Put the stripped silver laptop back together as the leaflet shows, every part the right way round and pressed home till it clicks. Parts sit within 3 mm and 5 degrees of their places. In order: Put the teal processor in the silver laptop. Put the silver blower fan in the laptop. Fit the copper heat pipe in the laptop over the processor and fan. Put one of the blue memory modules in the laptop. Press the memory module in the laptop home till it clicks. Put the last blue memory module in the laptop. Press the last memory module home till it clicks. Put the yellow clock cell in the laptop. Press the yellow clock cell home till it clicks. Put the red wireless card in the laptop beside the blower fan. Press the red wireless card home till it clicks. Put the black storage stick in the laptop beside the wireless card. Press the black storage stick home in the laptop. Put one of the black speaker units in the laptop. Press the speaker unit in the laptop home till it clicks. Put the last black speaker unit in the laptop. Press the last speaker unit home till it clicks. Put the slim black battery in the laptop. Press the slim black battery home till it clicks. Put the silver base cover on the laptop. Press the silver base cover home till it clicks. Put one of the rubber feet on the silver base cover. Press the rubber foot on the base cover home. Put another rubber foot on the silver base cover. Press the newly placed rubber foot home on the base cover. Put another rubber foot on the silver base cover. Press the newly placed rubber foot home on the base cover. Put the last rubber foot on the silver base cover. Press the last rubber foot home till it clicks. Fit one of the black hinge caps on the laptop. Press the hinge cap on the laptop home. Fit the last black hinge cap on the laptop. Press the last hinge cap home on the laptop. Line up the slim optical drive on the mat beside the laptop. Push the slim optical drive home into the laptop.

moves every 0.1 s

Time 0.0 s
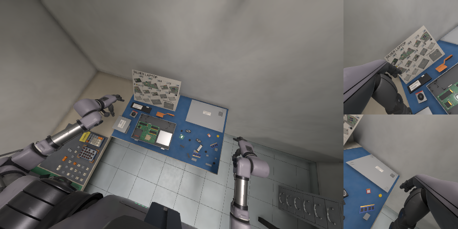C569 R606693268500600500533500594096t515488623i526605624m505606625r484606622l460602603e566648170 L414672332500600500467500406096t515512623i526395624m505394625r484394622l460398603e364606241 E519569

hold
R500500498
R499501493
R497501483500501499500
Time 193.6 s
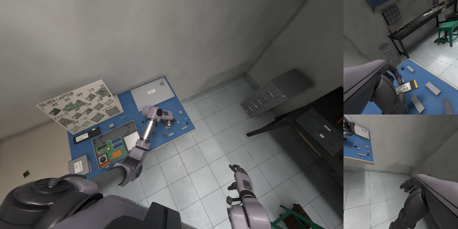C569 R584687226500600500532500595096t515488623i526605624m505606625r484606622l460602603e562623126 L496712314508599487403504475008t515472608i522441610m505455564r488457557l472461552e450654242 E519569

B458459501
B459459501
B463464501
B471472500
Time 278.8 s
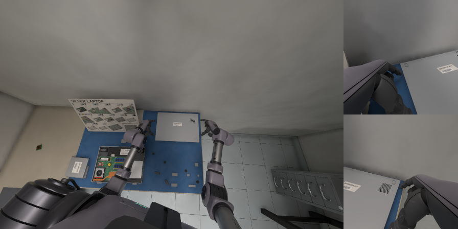C569 R560717305455589504513502599071t515488623i526604624m505544574r489540566l473538559e547650209 L464717306545589499502497400069t515512623i526399626m505457574r489460566l473462560e429651205 E519569

R499522499499502500500 L501521499501498500500
R499517500 L501516500
R499513500 L503512499
R497509500 L504508499
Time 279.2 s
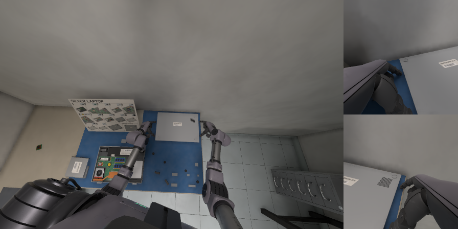C569 R560725304455589504515503599071t515488623i526604624m505544574r489540566l473538559e547650212 L465725305546589500504498400069t515512623i526399626m505457574r489460566l473462560e431651206 E519569

R495503501 L505503500
R494501500 L505501500
hold
hold
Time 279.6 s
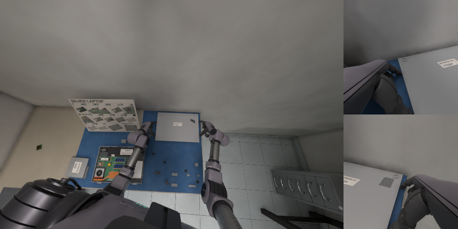C569 R558726305455589504515503599072t514487623i526604624m505544574r489540566l473538559e546650212 L467725305545589500504498400069t515512623i526399626m505457574r489460566l473462560e433652207 E519569

R499501500 L501501500500499500500
Lt501500500
hold
Rt501502501 L500500499
Rt501504501i499493501 L501500499t501492502i500501500
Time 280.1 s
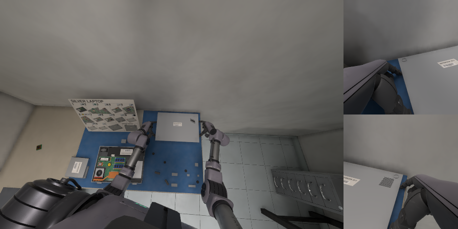C569 R558726305455589504514503599072t514487623i526604624m505544574r489540566l473538559e546650212 L467725305545589500504498400069t514512623i525399626m505457574r489460566l473462560e433652207 E519569

R498500499t501507502i499491501 L502499499t501490502i500503500
R497498499 L502498500i500502500
R497496499t501508502 L502496500i500499499
R497494501 L502494501
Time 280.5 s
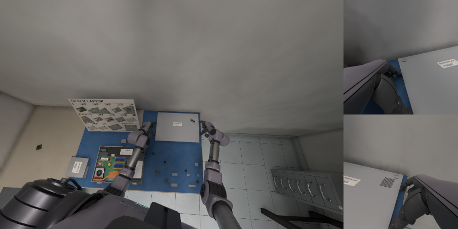C569 R558725304455589504515503599063t514493624i525598625m505544574r489540566l473538559e546650211 L467724305545589500505498400060t514505624i525404627m505457574r489460566l473462560e434651206 E519569

R498491501 L502491501
R498488500 L502487500500500500500t501497501i500496499m500500499l500500499
R498484500 L501483499t501495501i500497499m500500497r500500497l500500498
R498481497 L501481497l500500497
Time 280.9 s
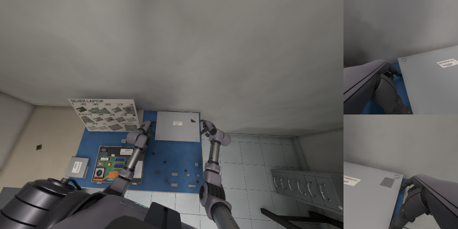C569 R558719305455589504515503599061t513494624i525598625m505544574r489540566l473538559e544650210 L467719305545589500505498400057t513502625i525403627m505456572r489460564l473462558e433651204 E519569

R498482491t502501501i500494501m500500499r500500499 L501483492m500500497r500500497
R498486482t502501500i500493501m500500497r500500497l500500498 L501486483m500500497r500499497l500500498
R497492474t502502500 L500492473m500500497l500499498
R496496468i500495501m500500497r500500497l500500497 L500495468
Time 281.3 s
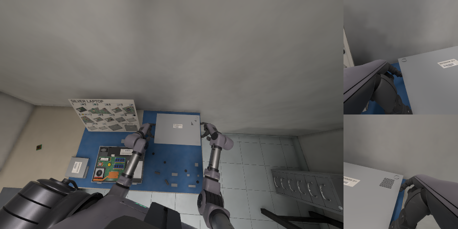C569 R557714297456590504515503599058t514495625i525594626m505544572r489540563l473538558e542652202 L467714297545589500505497400056t513501625i525405627m505456569r488459561l473462555e433649197 E519569

R496498466t501503501m500500497r500500497 L499498466
R494499465t501503501l500501498 L497498466
R491499466m500500498r500501499 L495498467
R488499467 L492499467
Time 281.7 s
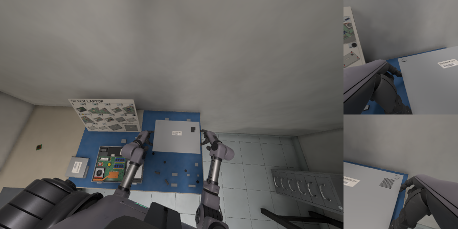C569 R555714283456589504515503599056t514497625i525593626m505544569r489541561l473539555e539653188 L464713283545589500505498400056t513501625i525405627m505456568r488459561l473461555e433644184 E519569

R486500467 L489499466
R483500466 L486500466
R481500466 L484500467
R481500469 L485500470
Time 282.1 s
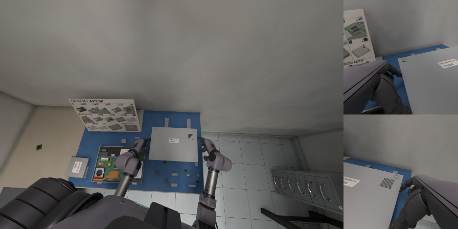C569 R549714269456589504515503599056t513497625i525593626m505544568r488541561l473539555e532652175 L458714269545589500505497400056t513501625i525405627m505456568r488459561l473461555e429636173 E519569

R484500473 L487499473
R488500479 L491499480
R492500489 L495500489
hold
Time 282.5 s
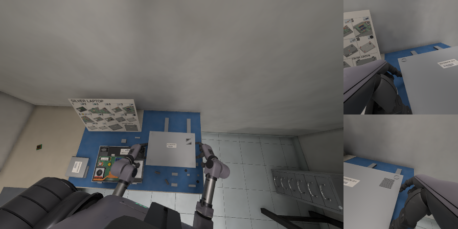C569 R545714262455589504515503599056t513497625i525593626m505544568r488541561l473539555e527650167 L454714262545589500505498400055t513501625i525405627m505456568r488459561l473461555e424631168 E519569

hold
R499500500500500500500
hold
hold
B500500501
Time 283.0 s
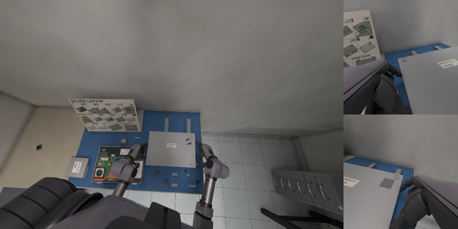C569 R545714262456590504516503599056t513497625i525592626m505544568r488541561l473539555e527650167 L454714262545589500505497400055t513501625i525405627m505456568r488459561l473461555e424631168 E519569

B500499506
B500498513
B500496520
B500495527
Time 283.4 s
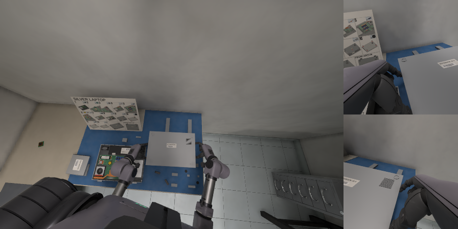C569 R545714263456590504515503599056t513497625i525592626m505544568r488541561l473539555e528650168 L454714262545589500506497400055t513501625i525405627m505456568r488459561l473461555e425631167 E519569

B501494535
B501493542
B501491548
B501490554
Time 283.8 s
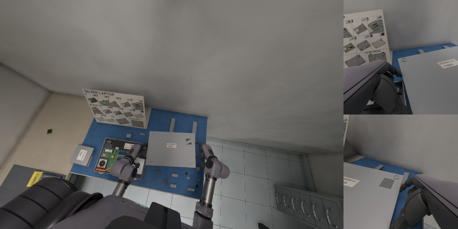C568 R543714266456590504515503599056t513497625i525592626m505544568r488541561l473539555e527650172 L453714266545589500505498400055t513501625i525405627m505456568r488459561l473461555e424631170 E519569

B501489561
B501489565
B501488570
B502487576
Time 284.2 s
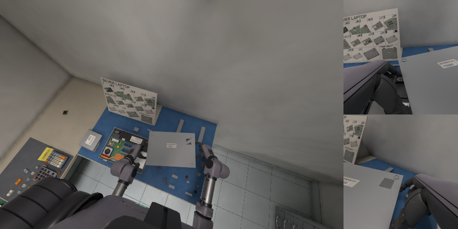C569 R545711264456590503513503599056t513497625i525592626m505544568r488541561l473539555e530647169 L454711261545589501508497400055t513501625i525405627m505456568r488459561l473461555e427629166 E519569

B502486580
B502485583
B502485584
B502484587
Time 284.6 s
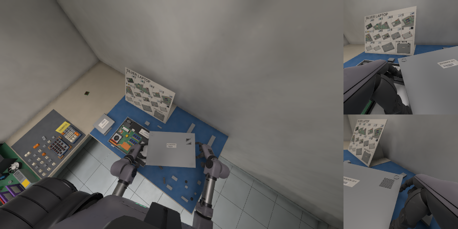C569 R541708263456590503512503599056t513497625i525592626m505544568r488541561l473539555e527644168 L451708260545589501508497400055t513501625i525405627m505456568r488459561l473461555e424626164 E519569

B502485587
B502485588
B502485588
B502484590
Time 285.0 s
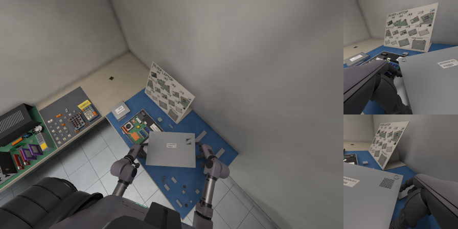C569 R544714264456590504515503599056t513497625i525592626m505544568r488541561l473539555e528650170 L453714264545589500505497400055t513501625i525405627m505456568r488459561l473461555e425632167 E519569

B502484587
B502485585
B502485584
B502486580
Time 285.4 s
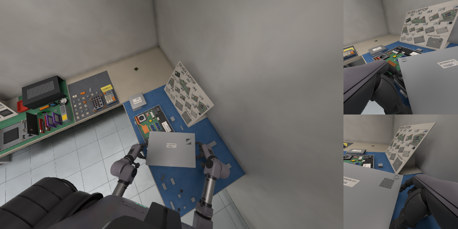C568 R547713268456590503514503599056t513497625i525592626m505544568r488541561l473539555e532649173 L456713266545589501507497400055t513501625i525405627m505456568r488459561l473461555e429631169 E519569

B502486576
B501487572
B501488570
B501489564
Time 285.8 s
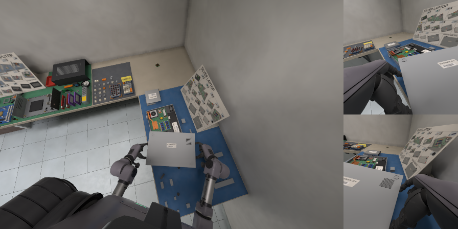C569 R544715262456590503513503599056t513497625i525592626m505544568r488541561l473539555e528651167 L453715260545589501507497400055t513501625i525405627m505456568r488459561l473461555e425633165 E519569

B502490559
B501491551
B501492546
B500493540
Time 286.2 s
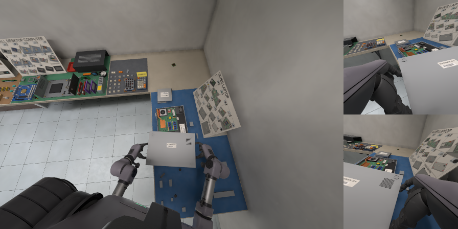C569 R543712264456590504515503599056t513497625i525592626m505544568r488541561l473539555e527648170 L453712264545589500505498400055t513501625i525405627m505456568r488459561l473461555e424630168 E519569

B500494532
B500495525
B501497517
R498500500 B501499510
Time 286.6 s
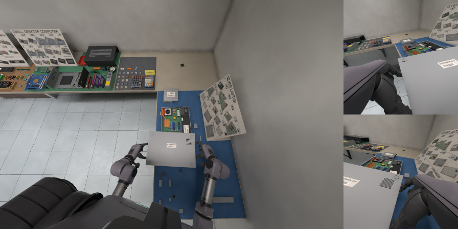C569 R547714264456590504515503599056t513497625i525592626m505544568r488541561l473539555e530650170 L457714264545589500506497400055t513501625i525405627m505456568r488459561l473461555e427631169 E519569

hold
hold
hold
hold
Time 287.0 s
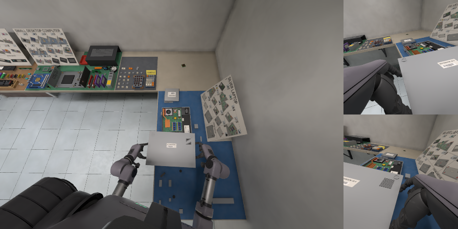C569 R547714264456590504515503599056t513497625i525592626m505544568r488541561l473539555e530650169 L457714264545589500505497400055t513501625i525405627m505456568r488459561l473461555e427631169 E519569

hold
R501501514500499500500 L501501511500499500500
R503502528500498500500 L503502523500498500500
R504501541 L505502533501498500500
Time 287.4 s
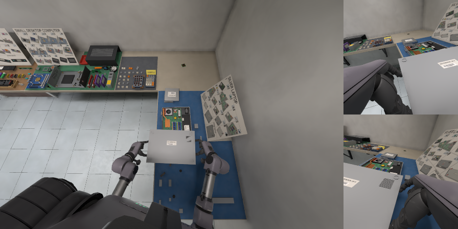C569 R548715271456589504514503599056t514497625i525592626m505544568r488541561l473539555e531651174 L457714270545589501507497400055t513501625i525405627m505456568r488459561l473461555e427634172 E519569

R503501543500497500500 L505502535501498500500
R502504538500497500500 L504505530500498500500
R502507532 L503507526500498500500
R501511520501499500500 L502510516
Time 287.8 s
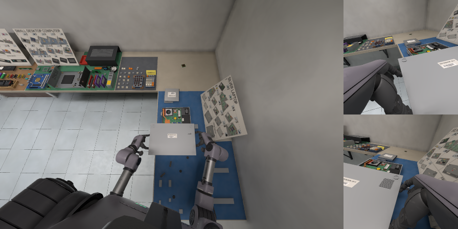C569 R549717286455589502511503599055t514497625i525592626m505544568r488541561l473539555e535653189 L459717281545589502510498401055t513501625i525405627m505456568r488459561l473461555e428640181 E519569

R500513508 L501512506
R500511501 L501511501
R500507500 L501508501
R499505501 L501506501
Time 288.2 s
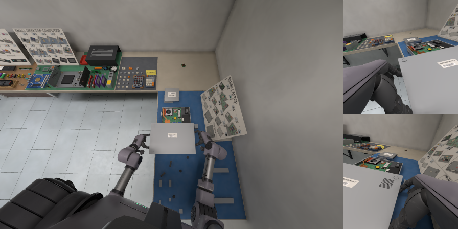C569 R549721286455589503511502599055t514497625i525592626m505544568r488541561l473539555e536653192 L459721282545589502510497401055t513501625i525405627m505456568r488459561l473461555e429642184 E519569

R499505501 L501504501
R500503500 L500503500
R502502500 L499502501
R504501500 L496501501
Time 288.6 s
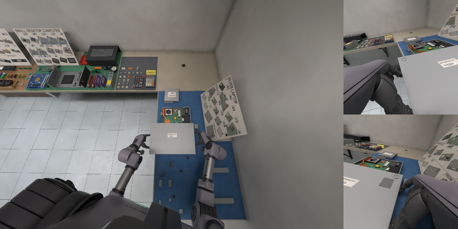C569 R550722286455589503511502599054t514498625i524590626m505544568r488541561l473539555e537653192 L459722282545589502510498401054t514500625i525406628m505456568r488459561l473461555e429642185 E519569

R506499501 L495499501
R506493500 L494493500i501496499
R506486499 L494487500t501503499i501492498m500500506r500501505l500501504
R504479497499501500500t500498499i500505499m500500506r500499505l500499504 L497480500i500496498
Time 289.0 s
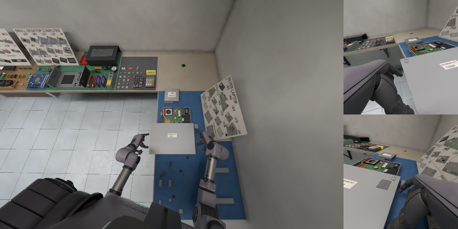C569 R552720286455589503511502599054t515498626i524590626m505544568r488541561l473539555e538653192 L456720282545589502510498400055t515500625i525403627m505457570r489459562l473462556e426641184 E519569

R504475494499503499500t500497499i500502499 L502476502500502500500t500502499
R506480483500507499500t501500500i500499500m500500502r500499502l500499502 L512480508500506501500i500502499
R508490476500511500500t500499500i500502500m500500501r500500501l500500501 L517489513500510501500t500499500i501500500
R507497482t500501500m500500501 L514495509t500500501i500503500
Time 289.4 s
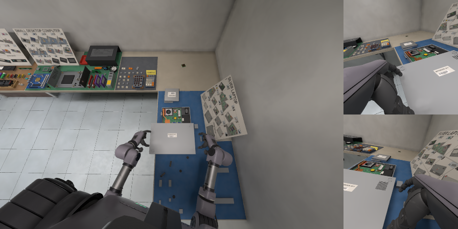C569 R555712279457590507522503598057t515497625i525593626m505543573r489540565l473538559e535653183 L461712285544590498501498400058t515502624i525402626m505456574r489460566l473462559e427642185 E519569

Rr500500501l500500501 L505498504500503500500
R500500500500500500500 L500500501
hold
Lt500500499
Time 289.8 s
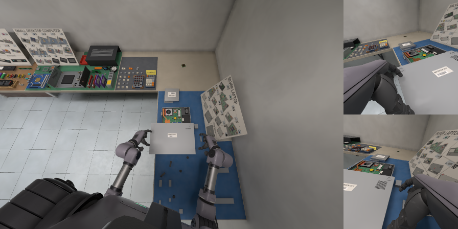C569 R555712279457590507522503597057t515497625i525595626m505544574r489540566l473538560e535652181 L461712286544590498500498400056t515502625i525405626m505456574r489460566l473462559e427643186 E519569

hold
hold
R504500490500505500500 L508500505500504500500
R510500474499512500500 L519500514499511501500
